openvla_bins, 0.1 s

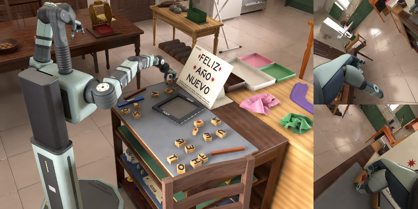R 83 -149 2165, -1 83 55, 83 -31 47, 23, tips 13 15 104, 13 64 105, 5 37 56, -8 34 50. L -477 -419 2027, 0 83 55, -53 47 -71, 60, tips 13 11 103, 13 -88 104, 5 -37 62, -8 -34 55. Base. Camera 1108, 0 -83 -55

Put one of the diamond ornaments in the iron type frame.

128 122 123 128 128 128 27 128 128 128 128 128 128 128 128 127 128 128 127 128 128 128 128 128 128 191 128 128 128 128 128 128 128 128 128 128 128 128 128 128 128
